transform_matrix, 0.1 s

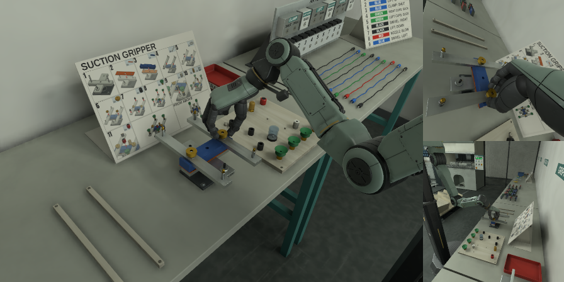R 276 -535 105, 3 -4 -100, 96 -27 4, 21, tips 18 36 148, 31 77 150, 8 76 149, -13 49 76. Base. Camera 611 143 669, -32 -71 -62, -93 36 6
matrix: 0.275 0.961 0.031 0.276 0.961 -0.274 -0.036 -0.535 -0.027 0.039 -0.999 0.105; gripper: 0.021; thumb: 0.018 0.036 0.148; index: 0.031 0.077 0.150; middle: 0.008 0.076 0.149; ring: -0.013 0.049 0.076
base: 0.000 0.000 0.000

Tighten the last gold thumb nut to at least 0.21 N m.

matrix: 0.580 0.814 0.021 0.277 0.814 -0.578 -0.052 -0.535 -0.030 0.047 -0.998 0.106; gripper: 0.006; thumb: 0.021 0.045 0.146; index: 0.030 0.071 0.149; middle: 0.007 0.072 0.148; ring: -0.013 0.049 0.073
